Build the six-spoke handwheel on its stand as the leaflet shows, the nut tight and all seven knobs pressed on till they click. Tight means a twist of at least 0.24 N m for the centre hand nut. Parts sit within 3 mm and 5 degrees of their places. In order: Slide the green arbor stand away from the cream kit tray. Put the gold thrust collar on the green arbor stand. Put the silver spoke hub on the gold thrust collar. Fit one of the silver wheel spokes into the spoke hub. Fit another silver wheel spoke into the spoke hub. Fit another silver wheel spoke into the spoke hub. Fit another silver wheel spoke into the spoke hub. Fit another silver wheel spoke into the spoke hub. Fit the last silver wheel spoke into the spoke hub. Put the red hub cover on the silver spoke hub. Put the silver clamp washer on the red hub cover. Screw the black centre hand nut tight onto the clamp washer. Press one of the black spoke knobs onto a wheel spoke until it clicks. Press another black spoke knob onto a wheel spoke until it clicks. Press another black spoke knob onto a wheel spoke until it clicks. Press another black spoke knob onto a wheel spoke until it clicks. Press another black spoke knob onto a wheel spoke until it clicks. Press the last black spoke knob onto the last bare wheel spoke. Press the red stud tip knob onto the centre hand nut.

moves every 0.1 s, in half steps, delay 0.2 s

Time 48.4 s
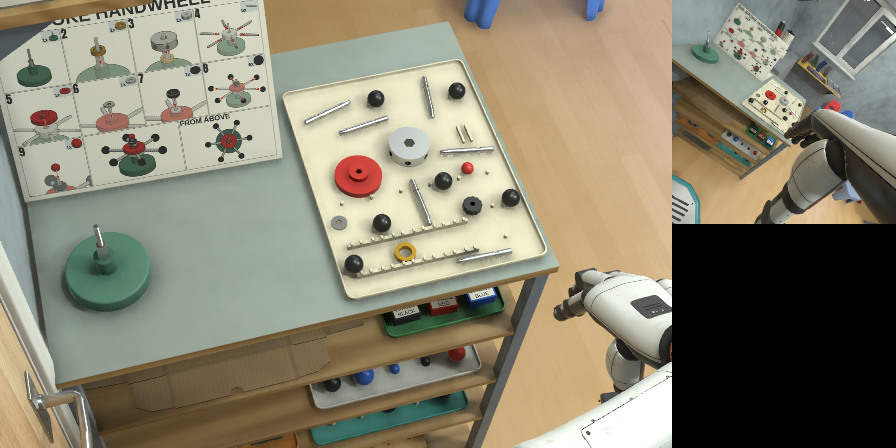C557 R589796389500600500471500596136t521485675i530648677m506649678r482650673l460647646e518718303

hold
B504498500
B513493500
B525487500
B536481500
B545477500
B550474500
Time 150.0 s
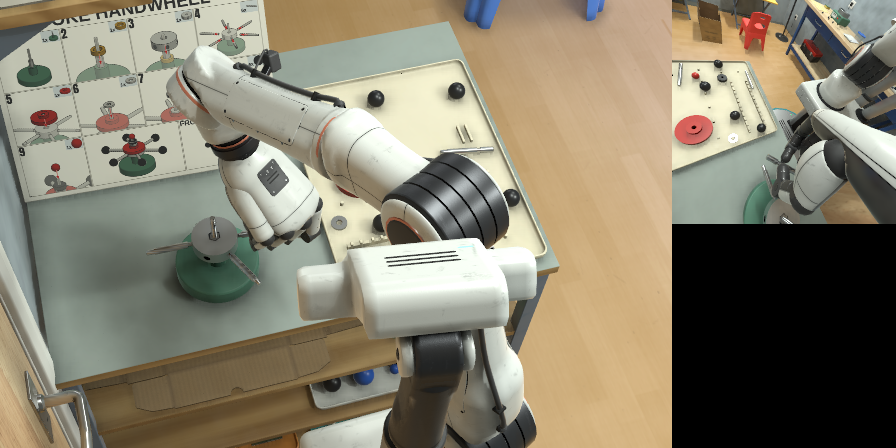C557 R485825459485597521573525437000t525554655i526579657m509563591r485560581l469558574e533718391

R406534455484524493500
R431552466483520491500
R464554482487514494500
R486546492494508497500
R499536498
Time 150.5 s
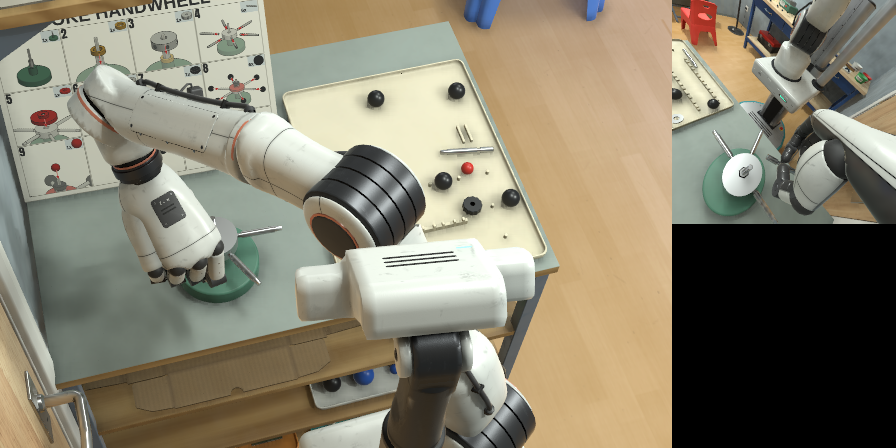C557 R459831444498599512556511418000t525554655i526579657m509563591r485560581l469558574e513728401

R502526499
R503512498
hold
hold
hold
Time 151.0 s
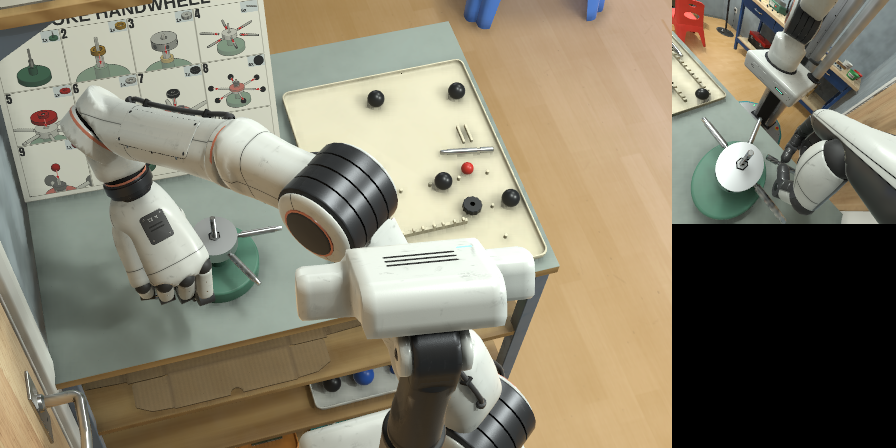C557 R457840443501600509553507415000t525554655i526579657m509563591r485560581l469558574e509732405

hold
hold
R503498501
hold
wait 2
R505496504502496499500
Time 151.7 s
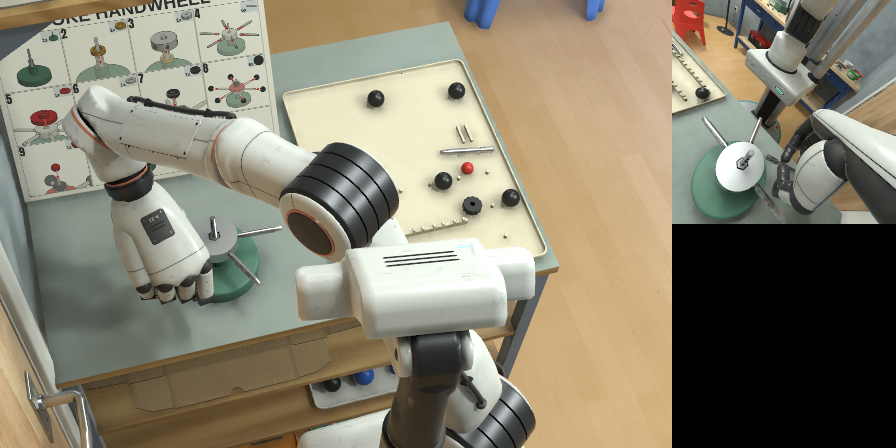C557 R457840444500600509553507415000t525554655i526579657m509563591r485560581l469558574e509731405

R506496510504494495500
R504496511502496496500
R503498510
R502498508
R500498504
R499498503
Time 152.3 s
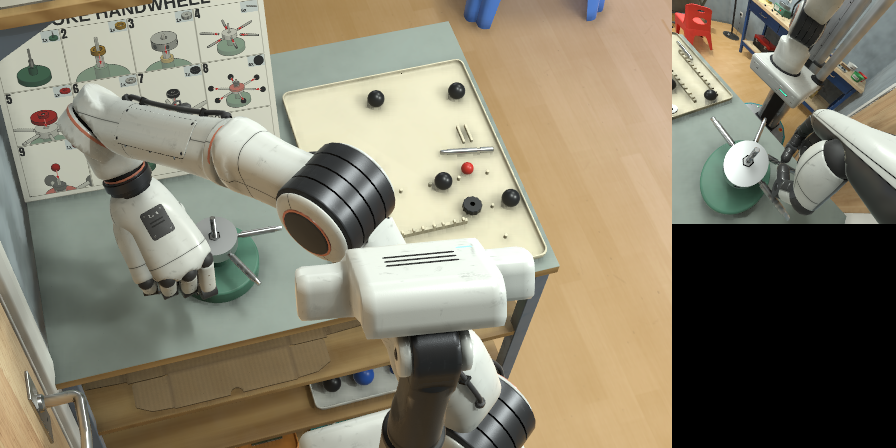C557 R457840446502599510556507417000t525554655i526579657m509563591r485560581l469558574e508732405

R498498501502498499500
R502498499502484499500
R509498495500470500500
R512496493500464500500t499504498
R514496492500464500500
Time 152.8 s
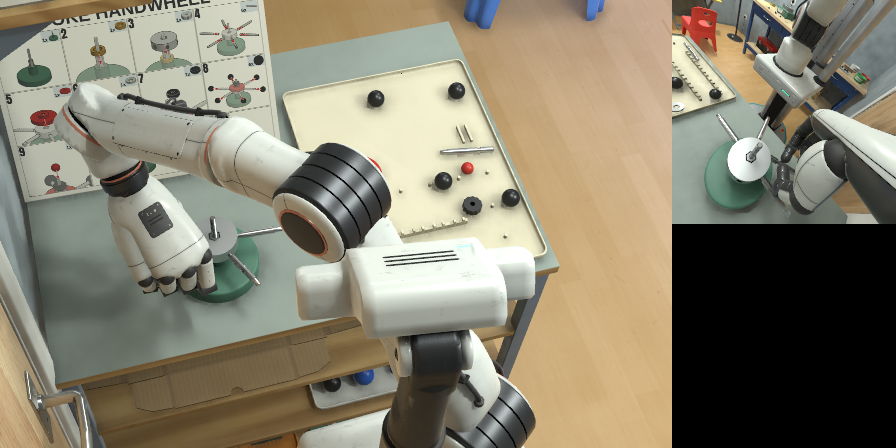C557 R457840447502599511560507420000t525554655i526579657m509563591r485560581l469558574e507733405

R515498494500464500500
R515498494500464500500
R516498495502464499500
R515498498502468499500
R512498505499482498500
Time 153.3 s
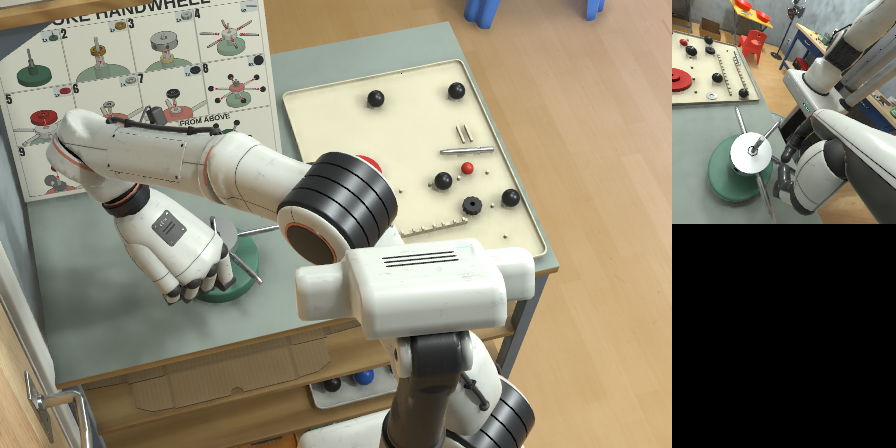C557 R460840445497599510583508445000t523554655i526579657m509563591r485560581l469558574e509730400

R509498511499496498500
R505498513
R505498513502504499500
R506500510
R505500509
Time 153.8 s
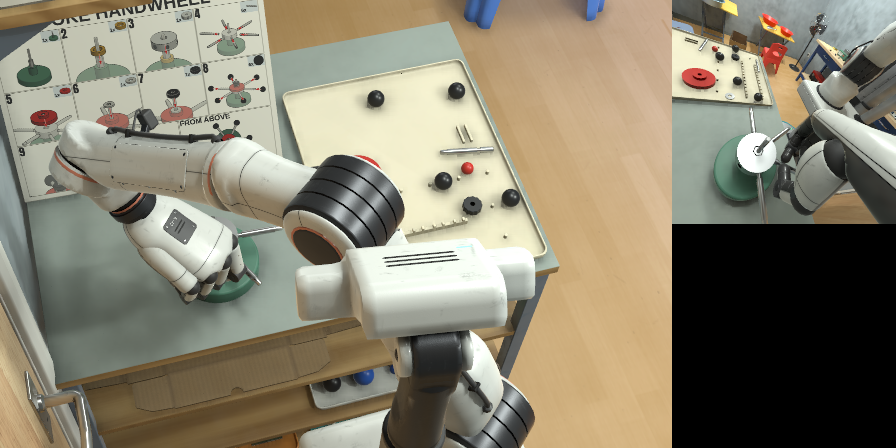C557 R462840447496599510591507459000t523554655i526579657m509563591r485560581l469558574e510728399

hold
hold
hold
Rt501502499i500498499
Rt500499500i500499500
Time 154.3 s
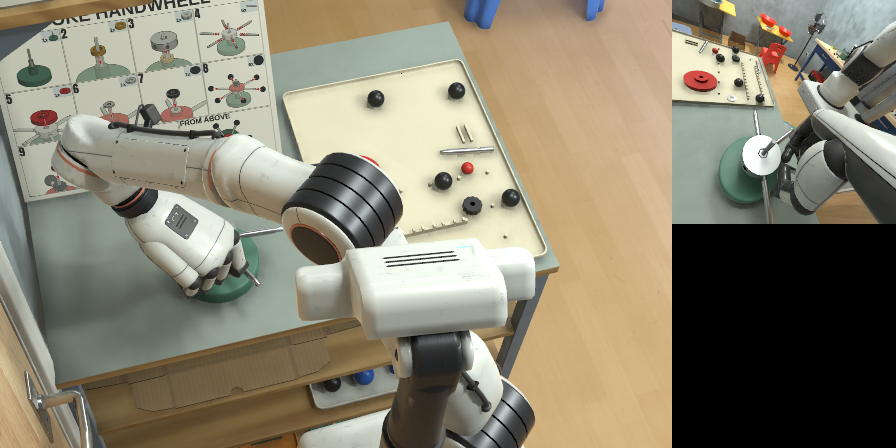C557 R462840449497599510590507457000t523554655i526579657m509563591r485560581l469558574e510729400

Ri500501500
R503498501t500498500i500502500
Rt500497500i500503500
R502498499t501493500i499507500m500498504r500499502l501498503
Ri499507500m500500509l501497504
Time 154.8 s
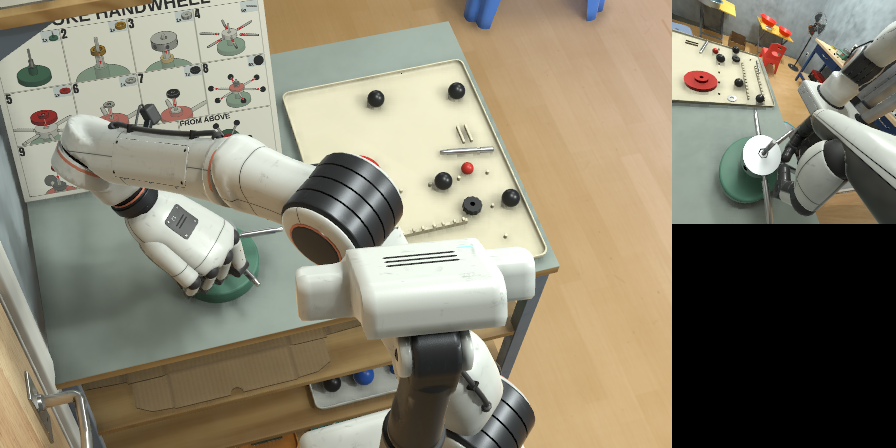C557 R462840449497599511590507457000t523553655i526580657m509563591r485560581l469558574e510729400

Rm500500509r501496506l501498508
Rm500500508r501496506
Rr500497505
Rm500500503r500500503l500500502
Rm500501502r500500502l500500502
